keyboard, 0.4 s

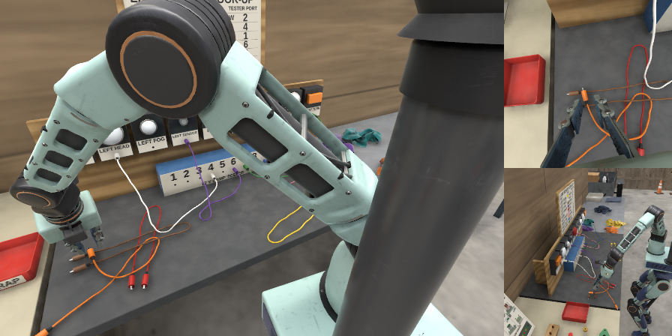R -411 482 443, -25 90 36, 81 -1 59, 28. Base. Camera 558, -1 52 86, 100 1 0

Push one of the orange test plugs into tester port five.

> a7 f6 s5
